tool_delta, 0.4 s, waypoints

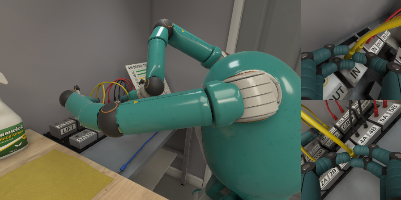R -98 286 747, -50 56 66, 86 39 33, 0, tips 0 -9 130, 12 12 131, -12 5 130. L -301 323 823, 1 44 90, 93 -32 15, 0, tips 0 10 130, 12 -10 131, -12 0 126. Base. Camera 1262, 1 33 94, 100 -3 0

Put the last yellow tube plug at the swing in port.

R500500500500500500499t500510493i500481485m500506504 L491497505500499500500t500492495i500515489m500500500 B500500500
